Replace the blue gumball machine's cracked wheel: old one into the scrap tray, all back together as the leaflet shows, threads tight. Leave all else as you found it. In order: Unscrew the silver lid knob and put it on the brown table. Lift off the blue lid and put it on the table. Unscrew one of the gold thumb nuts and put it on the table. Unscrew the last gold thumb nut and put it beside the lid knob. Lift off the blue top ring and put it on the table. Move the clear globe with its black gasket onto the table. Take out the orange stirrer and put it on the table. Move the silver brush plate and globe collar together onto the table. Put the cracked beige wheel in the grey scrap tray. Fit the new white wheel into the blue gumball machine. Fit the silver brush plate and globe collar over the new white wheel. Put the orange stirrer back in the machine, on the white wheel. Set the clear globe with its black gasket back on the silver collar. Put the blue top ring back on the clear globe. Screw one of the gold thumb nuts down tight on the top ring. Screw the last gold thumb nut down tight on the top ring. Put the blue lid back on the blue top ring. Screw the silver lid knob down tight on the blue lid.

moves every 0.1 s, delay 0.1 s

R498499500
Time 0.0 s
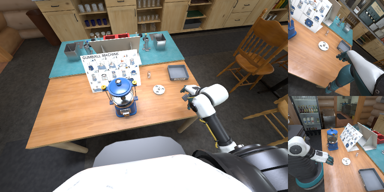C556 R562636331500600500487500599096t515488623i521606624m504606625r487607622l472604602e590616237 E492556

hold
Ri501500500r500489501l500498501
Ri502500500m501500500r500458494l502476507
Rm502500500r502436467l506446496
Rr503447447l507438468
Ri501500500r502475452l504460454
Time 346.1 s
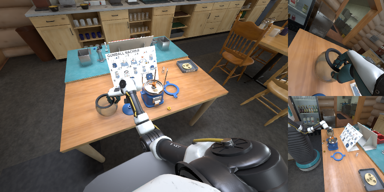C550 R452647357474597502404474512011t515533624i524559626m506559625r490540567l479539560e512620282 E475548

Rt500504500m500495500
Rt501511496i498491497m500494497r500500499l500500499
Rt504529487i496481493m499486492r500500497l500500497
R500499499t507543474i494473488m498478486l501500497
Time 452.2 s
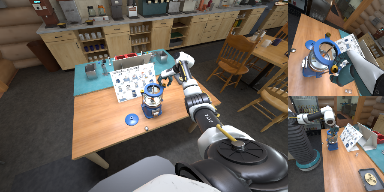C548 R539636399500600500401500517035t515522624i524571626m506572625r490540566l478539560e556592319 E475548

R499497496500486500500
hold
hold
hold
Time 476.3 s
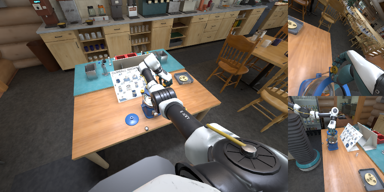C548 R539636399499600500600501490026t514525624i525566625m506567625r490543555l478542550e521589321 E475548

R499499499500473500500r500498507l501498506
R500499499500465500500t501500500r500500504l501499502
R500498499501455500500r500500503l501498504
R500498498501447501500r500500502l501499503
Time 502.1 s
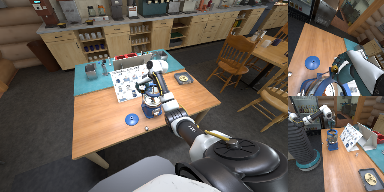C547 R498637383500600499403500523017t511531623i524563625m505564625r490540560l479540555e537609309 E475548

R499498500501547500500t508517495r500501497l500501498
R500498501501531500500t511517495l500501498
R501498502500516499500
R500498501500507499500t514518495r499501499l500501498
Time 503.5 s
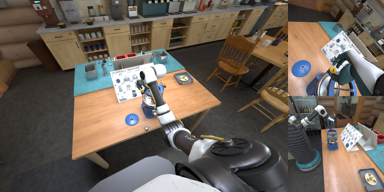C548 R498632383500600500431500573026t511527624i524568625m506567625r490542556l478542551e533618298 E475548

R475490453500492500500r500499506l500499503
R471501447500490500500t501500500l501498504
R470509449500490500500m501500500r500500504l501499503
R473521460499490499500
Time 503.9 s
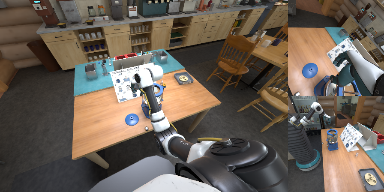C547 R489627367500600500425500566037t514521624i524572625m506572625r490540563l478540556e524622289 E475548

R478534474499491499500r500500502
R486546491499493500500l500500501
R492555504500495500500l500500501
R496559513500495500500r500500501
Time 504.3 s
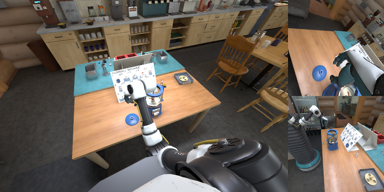C547 R481640357500600499417501556037t514521624i524572625m507572625r490540565l479539558e517626277 E475548

R496560516500495500500
R496558517501496501500
R495558517501496501500
R495557517501496500500
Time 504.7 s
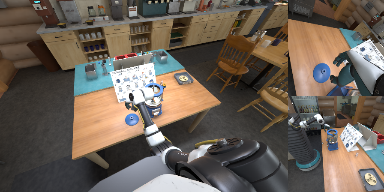C547 R479663362500600499414501551037t514521624i524572625m507572625r490540566l479539559e522627277 E475548

R495556518501496500500
R495547516501497500500
R495536512501498500500
R496520507501498500500
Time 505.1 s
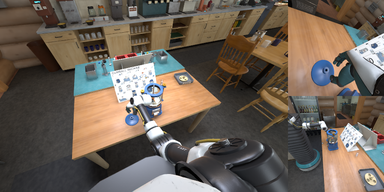C547 R477685368500600499411501546037t514521624i524572625m507572625r490540566l479539559e521624285 E475548

R498508502
hold
hold
hold
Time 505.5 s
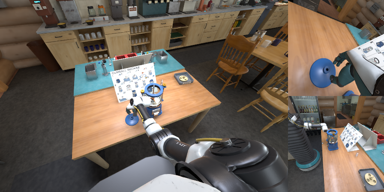C547 R476691370501600499410501544037t514521624i524572625m507572625r490540566l479539559e520621289 E475548

hold
R499498500
R499498501
hold
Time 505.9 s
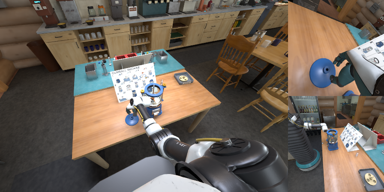C547 R476691371500600499410501544037t514521624i524572625m507572625r490540566l479539559e520621289 E475548

hold
hold
R498505494
R496511490
R495516488
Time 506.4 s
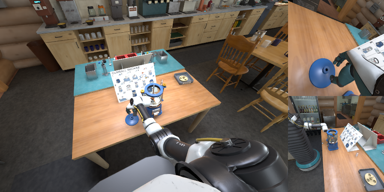C547 R476691371500600500410501544037t514521624i524572625m507572625r490540566l479539559e520621289 E475548

R496515492
R498516495
R499513498
R499508499
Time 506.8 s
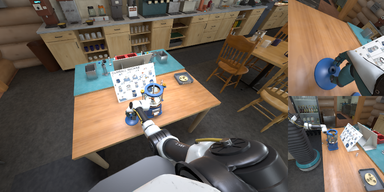C547 R475698368500600499410501544037t514521624i524572625m507572625r490540566l479539559e519621289 E475548

hold
hold
R500498498
hold
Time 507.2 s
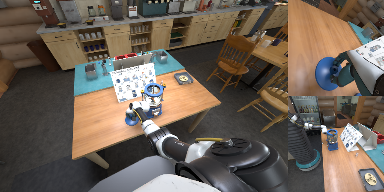C547 R475701368500600499410501544037t514521624i524572625m507572625r490540566l479539559e518620290 E475548

hold
Rt501511500i500489500m500489500
hold
Rt501508500i500493500m500493500
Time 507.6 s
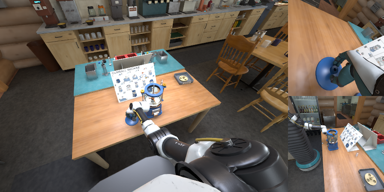C547 R475701367500600499410501544033t514522624i524571625m507571625r490540566l479539559e518621289 E475548

Rt500504499i499499499m499500499r500500499
Rt501512497i499496498m499497498r500500497l500501498
Rt502519494i498491497m499493497l501500497
Rm500492497r500500497l501501497
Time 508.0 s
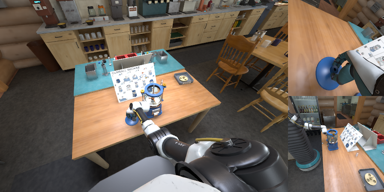C547 R475701367500600499410501544021t515529624i524565625m506565625r490540564l478539558e518621289 E475548

Rt502519494i498488497m500491497r500500497l501501498
R499494499t502518494l501501498
R499487499r500500497l500500498
R499479499l500500498
R499474498r500501497l500500498
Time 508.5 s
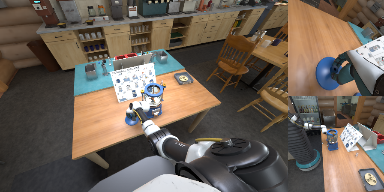C548 R475699367500600499410501544019t515530624i524565625m506564625r490540561l479540555e519621288 E475548

R500477498
R500487498r500501497l500501498
hold
hold
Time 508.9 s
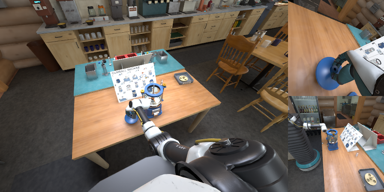C547 R475692367500600500410501544019t515530624i524565625m506564625r490541558l479540553e519623286 E475548

Rt501519494r500501499l500501499
R500495500
R500487500
R501477500
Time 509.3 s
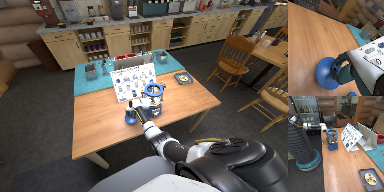C548 R475692367500600499410501544019t514530624i524565625m506564625r490542556l478542551e519623286 E475548

R502463500
R503451501
R503442501
R504439500
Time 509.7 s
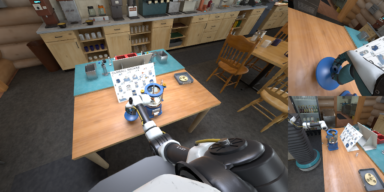C547 R476680368500600500410500544019t514530624i524565625m506564625r490542556l478542551e521624284 E475548

R505439500
R505440501
R504440503500499500500
R503440504
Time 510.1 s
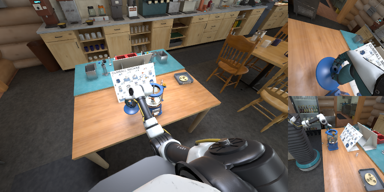C547 R478657368500600500410500544019t514530624i524565625m506564625r490542556l478542551e521624285 E475548

R504439503
R504437502
R506437503
R509441505
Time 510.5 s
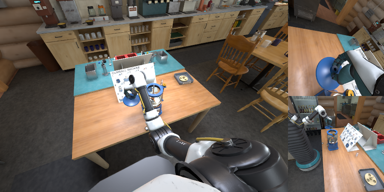C548 R479634370500600500410500544019t514530624i524565625m506564625r490542556l478542551e520619292 E475548

R517450509
R525461514500499500500
R536476519
R543488523499498500500
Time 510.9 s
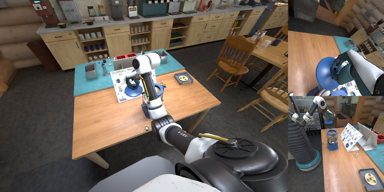C547 R486615373500600500410500543019t514530624i524565625m506564625r490542556l478542551e524613303 E475548

R549500525
R550508525500498500500
R548513524
R544513521
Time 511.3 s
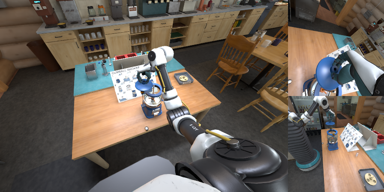C548 R503614383501600499409501541019t514530624i524565625m506564625r490542556l478542551e542607310 E475548

R534509516500499500500
R524505511
R512501506
hold
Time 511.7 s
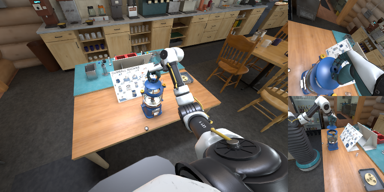C548 R517619390500600499408501540019t514530624i524565625m506564625r490542556l478542551e553603312 E475548

hold
hold
hold
Rt503519494r500501499
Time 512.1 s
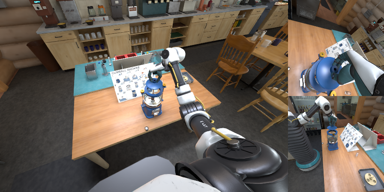C548 R519620391501600499408501540019t514530624i524565625m506564625r490542556l478542551e554603313 E475548

hold
R499498497
hold
hold
hold
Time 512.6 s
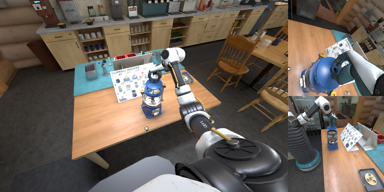C548 R519620391501600499408501540019t514530624i524565625m506564625r490543556l478542551e554603312 E475548

R500501499
R499504499
R499507499
R499506499
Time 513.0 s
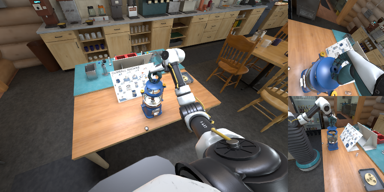C548 R519621391501600499408501540019t514530624i524565625m506564625r490543556l478542551e554603312 E475548

R499506499
R499504498
R499502498
hold
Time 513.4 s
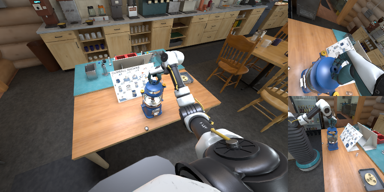C548 R519624391501600499408501540019t514530624i524565625m506564625r490543556l478542551e553604311 E475548

hold
hold
R500505498
R500511498
R500515498
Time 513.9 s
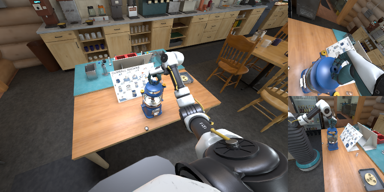C548 R519626391500600499408501540019t514530624i524565625m506564625r490543556l478542551e553605311 E475548

R500513498500499500500
R500511498
R500508498
R500504498
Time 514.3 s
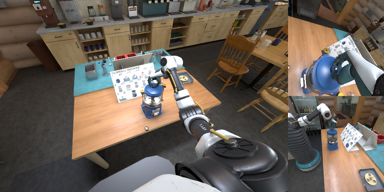C548 R519632391500600499408501539019t514530624i524565625m506564625r490543556l478542551e553606309 E475548

hold
hold
hold
R499498498500501500500t502509497i499494498m500496498
R499497498t500499500i500499500m500499500
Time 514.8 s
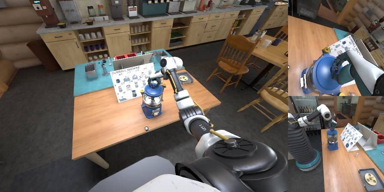C548 R519633391500600499408501539019t514530624i524565625m506564625r490543556l478542551e553607309 E475548

R499489498t500498500i500502500m500502500
R499480497t500496500i500504500m500504500
R498473491t501491500i500509500m500509500r500499502l500499501
R495476481m500509500r500497503l501497503
